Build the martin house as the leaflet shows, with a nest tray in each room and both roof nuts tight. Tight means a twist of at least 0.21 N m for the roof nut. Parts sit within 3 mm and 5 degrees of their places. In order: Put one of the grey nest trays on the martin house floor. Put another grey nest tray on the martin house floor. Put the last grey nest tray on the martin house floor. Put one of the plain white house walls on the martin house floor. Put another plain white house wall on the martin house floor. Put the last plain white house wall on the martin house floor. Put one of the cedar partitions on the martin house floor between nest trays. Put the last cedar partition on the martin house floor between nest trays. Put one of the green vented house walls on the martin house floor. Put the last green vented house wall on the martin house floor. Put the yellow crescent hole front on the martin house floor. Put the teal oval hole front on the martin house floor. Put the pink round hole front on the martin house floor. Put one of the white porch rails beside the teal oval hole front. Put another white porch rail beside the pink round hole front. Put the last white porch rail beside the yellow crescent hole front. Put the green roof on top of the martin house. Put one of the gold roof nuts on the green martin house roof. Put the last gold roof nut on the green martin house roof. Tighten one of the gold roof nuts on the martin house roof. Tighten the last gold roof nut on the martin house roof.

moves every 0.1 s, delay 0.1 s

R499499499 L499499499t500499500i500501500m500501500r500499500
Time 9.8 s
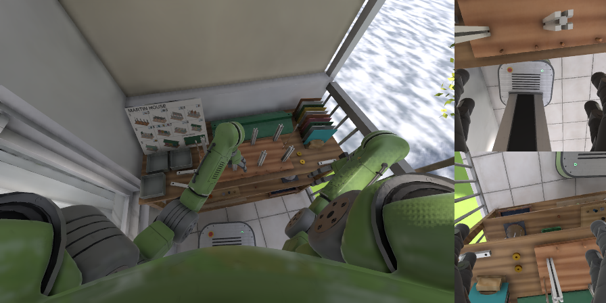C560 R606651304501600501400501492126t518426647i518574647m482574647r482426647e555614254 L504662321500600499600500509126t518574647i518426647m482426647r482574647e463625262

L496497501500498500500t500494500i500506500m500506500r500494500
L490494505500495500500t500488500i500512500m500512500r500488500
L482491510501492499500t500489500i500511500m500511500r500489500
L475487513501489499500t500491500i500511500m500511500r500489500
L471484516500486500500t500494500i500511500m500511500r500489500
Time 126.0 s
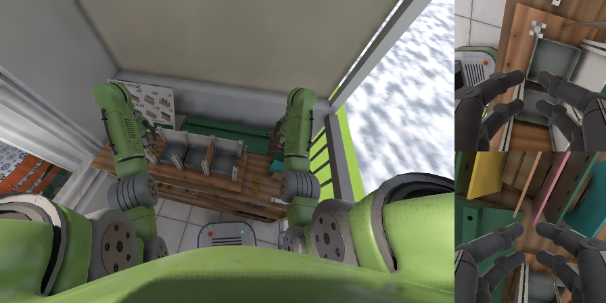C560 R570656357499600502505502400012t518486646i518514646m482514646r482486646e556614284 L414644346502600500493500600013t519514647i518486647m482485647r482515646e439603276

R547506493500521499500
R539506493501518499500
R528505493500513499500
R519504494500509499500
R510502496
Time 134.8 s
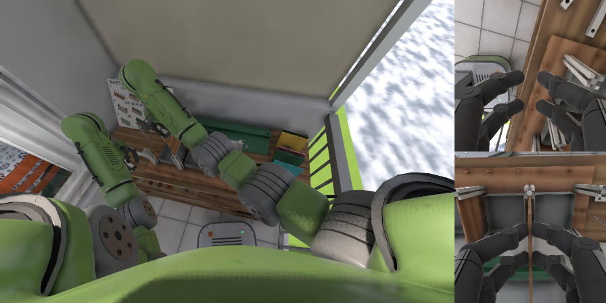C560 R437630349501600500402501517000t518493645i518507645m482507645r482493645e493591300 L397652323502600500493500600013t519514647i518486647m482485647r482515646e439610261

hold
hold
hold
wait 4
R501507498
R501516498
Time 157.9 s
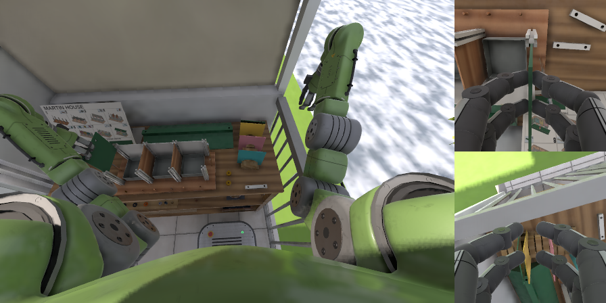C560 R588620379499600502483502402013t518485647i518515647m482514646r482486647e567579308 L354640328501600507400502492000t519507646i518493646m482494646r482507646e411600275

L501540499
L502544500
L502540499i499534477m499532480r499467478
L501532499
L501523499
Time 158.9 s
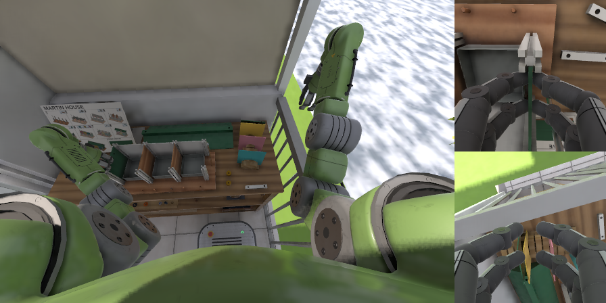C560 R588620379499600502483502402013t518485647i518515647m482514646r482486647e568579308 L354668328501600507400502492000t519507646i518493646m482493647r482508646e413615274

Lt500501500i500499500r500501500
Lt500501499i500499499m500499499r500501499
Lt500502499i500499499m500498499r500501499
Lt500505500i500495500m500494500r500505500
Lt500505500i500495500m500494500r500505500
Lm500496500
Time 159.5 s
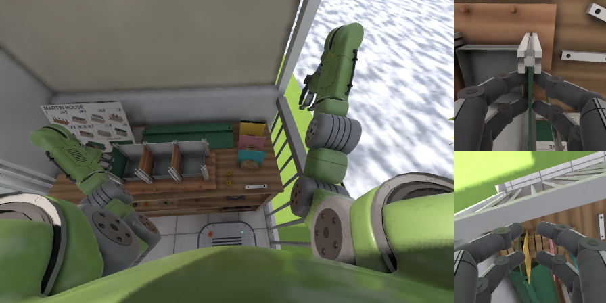C560 R588620379499600502483502402013t518485647i518515647m482514646r482486647e568579308 L354668328501600507400501492008t519512646i518488646m482488647r482512646e413615274

L501499499t500501500
hold
Lr500500501
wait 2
R495505502500499500500 L501491499
R488512505 L501483498
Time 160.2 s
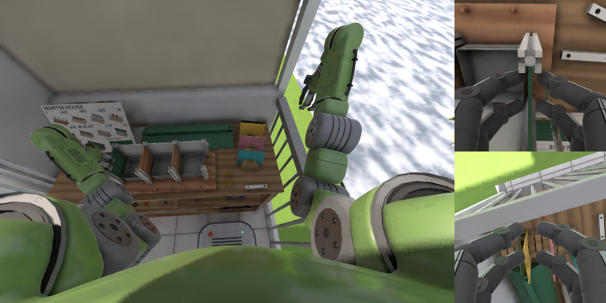C560 R588620379499600502483502402013t518485647i518515647m482514646r482486647e568579308 L354668328501600507400501492013t519514646i518485646m482486646r482515647e413615274

R481520507500499501500 L499481495500499500500
R476527509500498501500 L496483490500498500500
R471531512501498501500 L490484482499496499500
R467533514501498502500 L483485473498493499500
R466534515501498502500 L477487465497491500500
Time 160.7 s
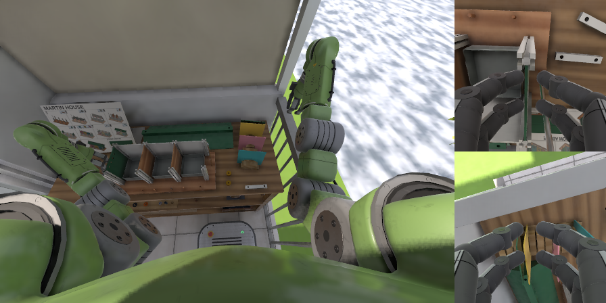C560 R575634385497600501486501401013t518485647i518515647m482514646r482486647e561589312 L350658322501600506401501487013t519514646i518485646m482486646r482515647e411611271

R466534515501498501500 L474489461497489500500
R466535515501498501500 L475490463498489500500
R466535514502497502500 L478491468498491500500
R469532513 L484493476498494501500
R474526512502499501500 L490496484498496501500
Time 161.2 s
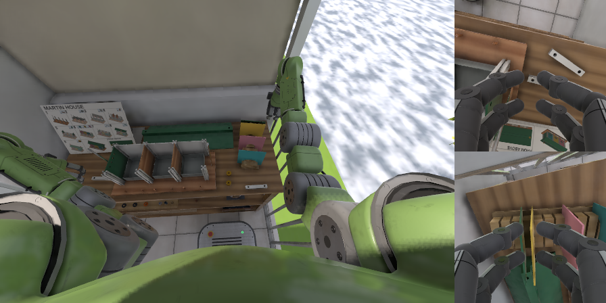C560 R558652393495600501490500400013t518485647i518515647m482514646r482486647e555596317 L338654305500600503405501470013t519514646i518485646m482486646r482515647e406607267

R481518510501499501500e494503505 L496497491e498492499
R489511507501499501500e495498507
R496505503e498497505
Re499499502
hold
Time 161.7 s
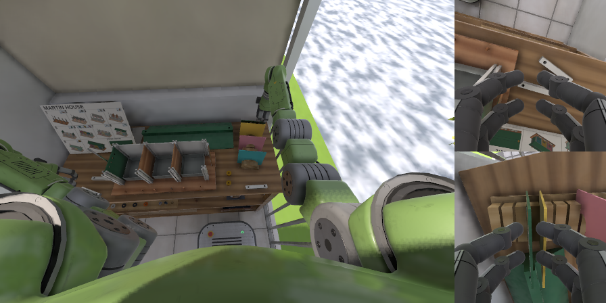C560 R549661398494600501492501400013t518485647i518515647m482514646r482486647e551596321 L335653300499600501406500467013t519514646i518485646m482486646r482515647e405605265

hold
R500504499
R499510499
R500513499
R502513499 L501499499
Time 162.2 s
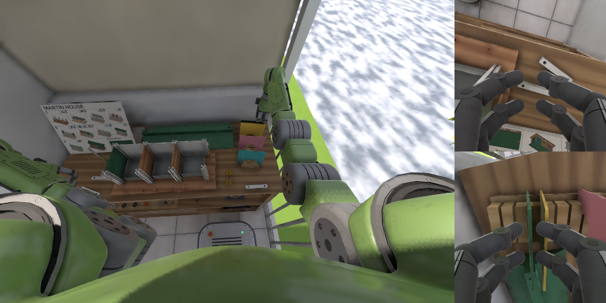C560 R548664398494600502492501400013t518485647i518515647m482514646r482486647e551597321 L335653300499600501406500467013t519514646i518485646m482486646r482515647e405605265

R502511498
R501508498501500501500
R501505498
Ri500501500
hold
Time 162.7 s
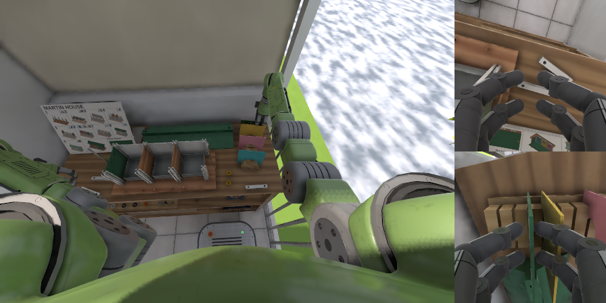C560 R549668398493600502492502400011t518485647i518512646m482514646r482486647e551598321 L335653300499600501406500467013t519514646i518485646m482486646r482515647e405605265

Rt500503500i500499501m500498501r500503500
Rt500505500i500497501m500496501r500506500
Rt500505500i500496501m500496500
Rt500505500i500495500m500494500r500506500
Rt500505500i500495500m500494500r500506500
Rt500501500i500500499m500494500r500501500
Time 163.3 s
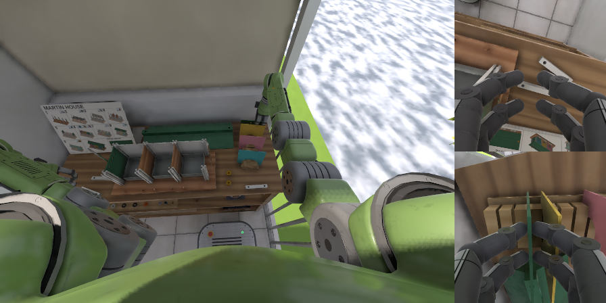C560 R549668398493600502492502400001t518491647i518509647m482509647r482491647e551598321 L335653300499600501406500467013t519514646i518485646m482486646r482515647e405605266

Rt500509495i500486493m500487493r500513493
Rt500518490i500474485m500475485r500526485
Rt500525485i500466478m500467477r500535476
Rt500523486r500534477
R501500498r500533478
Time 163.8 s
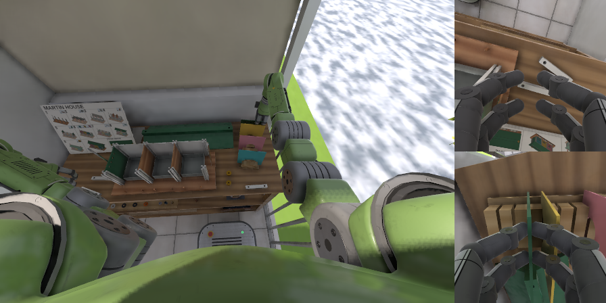C560 R549669398493600502492502400000t518493646i518507646m482507646r482493646e551598321 L335653300499600501406500467013t519514646i518485646m482486646r482515647e405605265

R501496498
R501490498
R501482499
R501479498
R500478498
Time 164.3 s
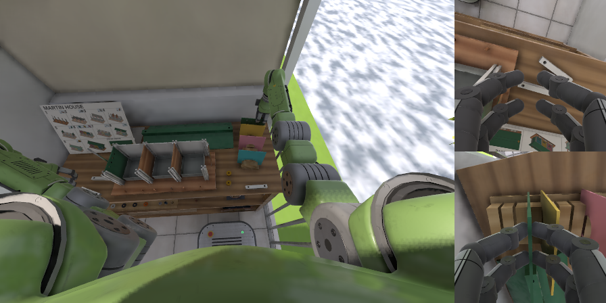C560 R549663398493600503492502400000t518493646i518507646m482507646r482493646e551598320 L335653300499600501406500467013t519514646i518485646m482486646r482515647e405605265

R501481498
R501489499
hold
hold
hold
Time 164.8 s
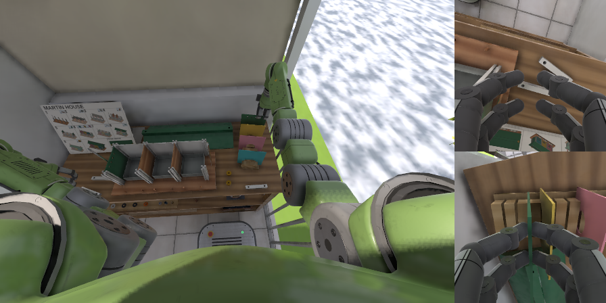C560 R548657398493600503492502400000t518493646i518507646m482507646r482493646e551595320 L335653300499600501406500467013t519514646i518485646m482486646r482515647e405605265

hold
R499492498500499500500
R495484499500498500500
R486479502500494500500
R477477503501491500500
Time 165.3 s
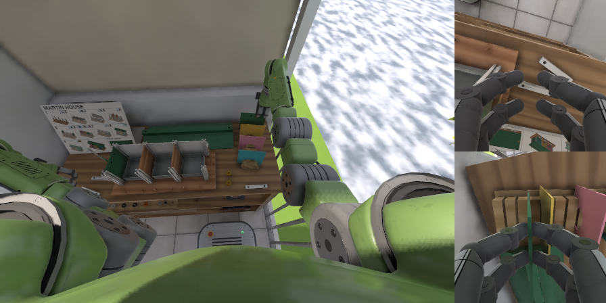C560 R546653399493600502495502400000t518493646i518507646m482507646r482493646e550594321 L335653300499600501406500467013t519514646i518485646m482486646r482515647e405605265

R468475502501487500500
R461475499501483500500
R458473496501480500500
R457475492500479499500
R457475487501477499500
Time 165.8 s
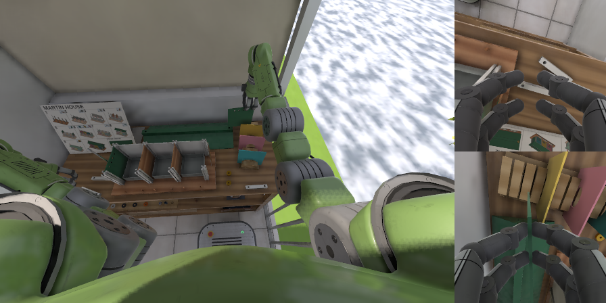C560 R527640399493600502525503403000t518493646i518507646m482507646r482493646e541586322 L335653300499600501406500467013t519514646i518485646m482486646r482515647e405605265

R459477481500476500500
R462479474500476500500
R464480469500476499500
R465481466499476499500
R466481465498476499500
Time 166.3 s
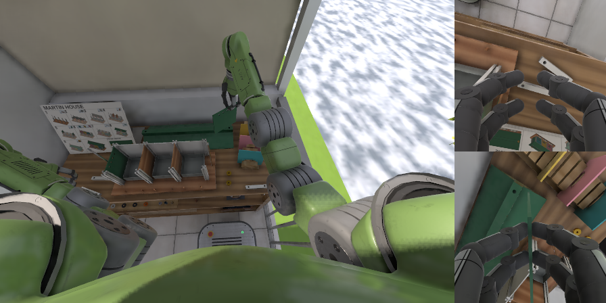C560 R505628387495600500565504424000t518493646i518507646m482507646r482493646e530581316 L336653300499600501406500467013t519514646i518485646m482486646r482515647e405605265

R465484464498476499500e483496484
R464487464498477500500e482497483 Le499502501
R463492466498478500500e482498486
R464495468498477499500e481498488
R469499468498476499500e484497486 Le499501501
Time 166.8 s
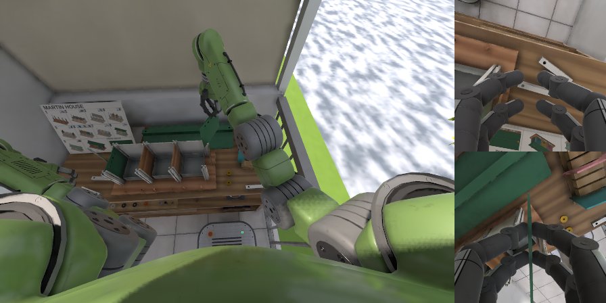C560 R482621368498600496593501463000t518493646i518507646m482507646r482493646e519579304 L336652300499600501406500467013t519514646i518485646m482486646r482515647e405605266

R475500469498476500500e488500486
R482507472499477500500
R486512477499478500500
R491512483499483500500
R496510489499488500500
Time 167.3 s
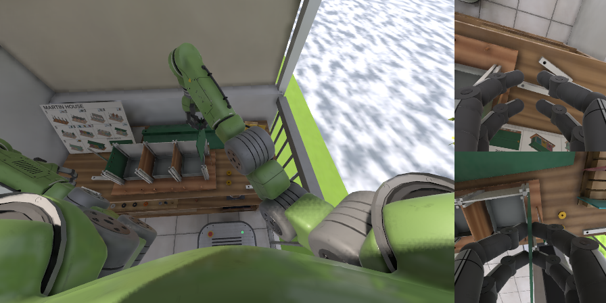C560 R472625356500600494600500501000t518493646i518507646m482507646r482493646e515581297 L336652301499600501406500467013t519514646i518485646m482486646r482515647e405606266

R499505494499494500500
R501501498
hold
hold
R502500498
R502501498
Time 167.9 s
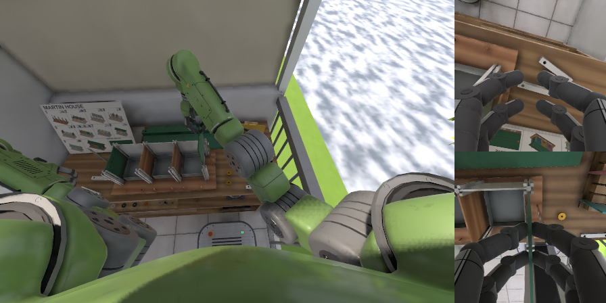C560 R471627354501600493600500509000t518493646i518507646m482507646r482493646e515582296 L336652301499600501406500467013t519514646i518485646m482486646r482515647e405605266

R502503499
R501504499
R501505499
R502506499
R502506498
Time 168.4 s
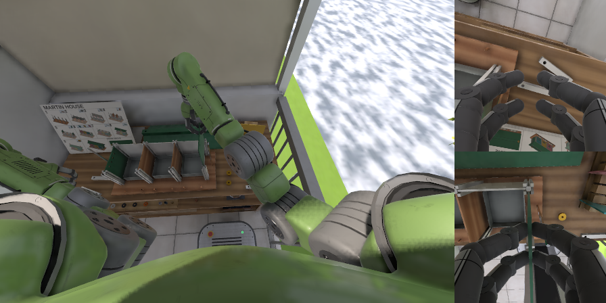C560 R471629354501600493600500509000t518493646i518507646m482507646r482493646e515584296 L336652301499600501406500467013t519514646i518485646m482486646r482515647e405606266

R502505498
R502503498
hold
hold
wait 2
R501507500 Le498496501
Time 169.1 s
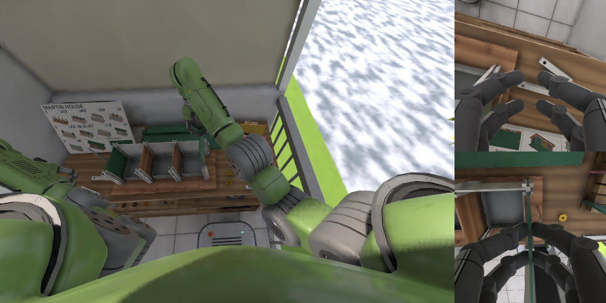C560 R472632354501600493600500509000t518493646i518507646m482507646r482493646e515586295 L336652301499600501406500467013t519514646i518485646m482486646r482515647e405606266

R501517500
R501526499t500522487i500468479m500467477
R501532498
R500538498
R500541498
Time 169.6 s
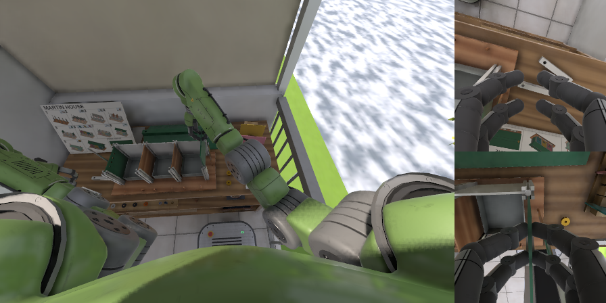C560 R471645354501600493600499509000t518493646i518507646m482507646r482493646e515596295 L336653301499600501406500467013t519514646i518485646m482486646r482515647e405605266

R501538498
R502531499
R502524499
R502517499
R502513499
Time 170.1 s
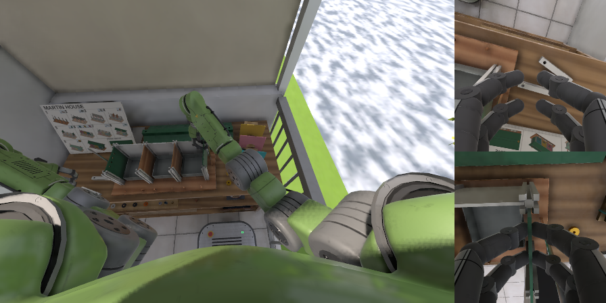C560 R471663354501600493600499509000t518493646i518507646m482507646r482493646e516605294 L336653301499600501406500467013t519514646i518485646m482486646r482515647e405605266

R502510499t500517491i500475486m500474484r500526485
R502505499t500506497i500491496m500491496r500510496
Rt500499500i500501500m500501500r500499500
R501499500t500499500i500501500
Rt500499500i500501500m500501500r500499500
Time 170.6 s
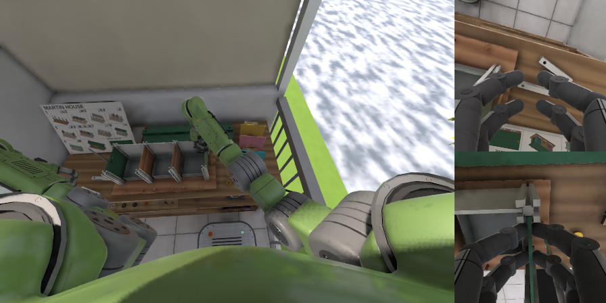C560 R472667354501600493600500509001t518491646i518509647m482509647r482492647e516606294 L336653301499600501406500467013t519514646i518485646m482486646r482515647e405605266

Rt500498499i500501499m500501499r500498499
Rt500495500i500505500m500505500r500495500
Rt500495500i500505500m500505500r500495500
hold
Rt500499500
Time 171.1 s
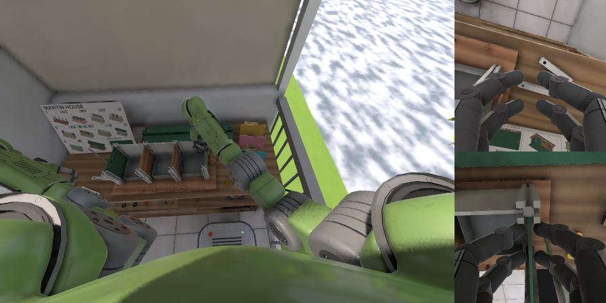C560 R472667354501600493600500509011t518486646i518513646m482513647r482487647e516606294 L336653301499600501406500467013t519514646i518485646m482486646r482515647e405605266

hold
hold
R502491498
R502484498
R503483500500501500500
R507486503500504500500
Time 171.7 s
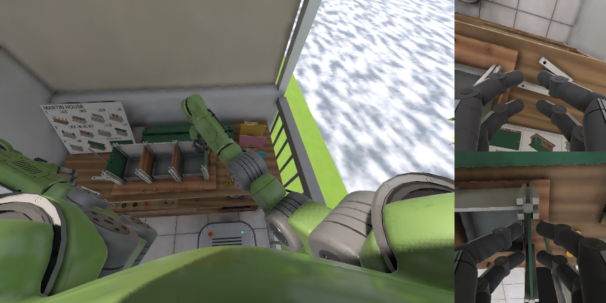C560 R472662354501600494600500508013t518485646i518514646m482514647r482486647e516604294 L336653301499600501406500467013t519514646i518485646m482486646r482515647e405605266

R514488509500509500500
R523491514501515499500
R533492518501521499500
R540493521501526499500
R546495522501529499500
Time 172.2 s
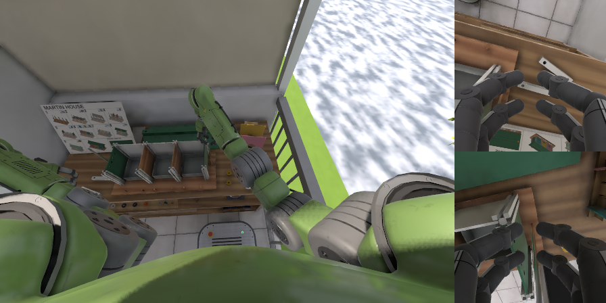C560 R481658360500600494599499486013t518485646i518514646m482514647r482486647e521603297 L336653301499600501406500467013t519514646i518485646m482486646r482515647e405605266

R548498522502530499500
R547500522502530499500
R547501522501531499500
R547501522501530499500
R548500522502530498500
